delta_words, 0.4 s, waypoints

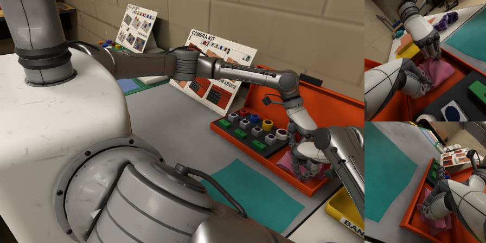R 363 562 541, 15 99 9, -52 0 85, 0, tips 18 46 133, 18 58 135, 7 49 68, -11 46 60. L 383 556 655, 0 100 1, -52 -1 85, 0, tips 18 -48 133, 29 -59 137, 5 -38 127, -11 -47 60. Base. Camera 585, 0 56 83, 100 0 0

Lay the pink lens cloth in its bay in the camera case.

R right 1 up 3 near 1 tipaway 0t498493500i500505499m500499510r500497507 L right 1 up 3 near 1 open 3t497513500i499491499m502470508r500503507 B500500500
